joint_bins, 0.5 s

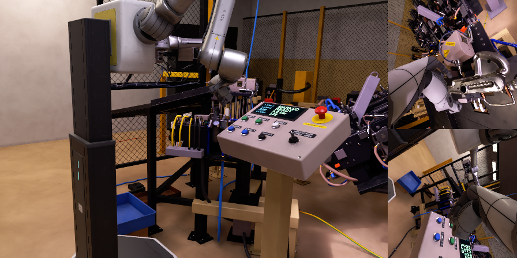R joints -30 128 -73 129 42 70 -50, 194 -479 1084, 55 20 -81, 9 95 30, 0, tips 23 48 87, 19 52 135, 7 47 80, -11 43 71. L joints 75 39 -61 51 60 -64 -8, 884 339 1150, 4 45 -89, -87 46 20, 48, tips 11 -7 134, 16 -95 135, 6 -47 81, -11 -43 71. Torso joints 876. Camera -591 -1315 1234, 60 77 -21, 79 -61 2

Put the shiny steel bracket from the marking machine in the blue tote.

128 128 128 128 128 128 128 0 128 128 128 128 128 128 128 128 128 128 128 128 126 116 126 104 129 140 119 119 128 128 128 128 128 128 128 128 128 128 128 128 128
